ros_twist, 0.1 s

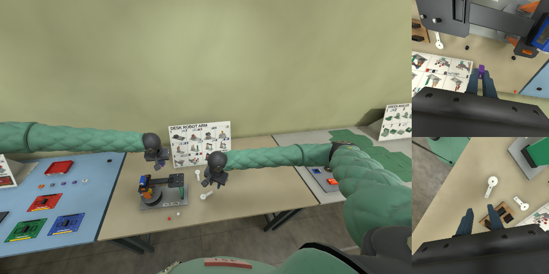R 495 -111 147, 0 0 -100, 58 81 0, 32. L 630 165 213, 21 -1 -98, 5 100 0, 11. Base. Camera 146 -11 843, 72 -10 -69, -14 -99 0

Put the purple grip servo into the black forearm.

right_twist: {linear: {x: 0.000, y: 0.000, z: 0.000}, angular: {x: 0.00, y: 0.00, z: 0.00}}
right_gripper: {position: 0.032}
left_twist: {linear: {x: -0.198, y: -0.111, z: 0.081}, angular: {x: -0.01, y: -0.02, z: 0.08}}
left_gripper: {position: 0.000}
cmd_vel: {linear: {x: 0.000, y: 0.000}, angular: {z: 0.00}}
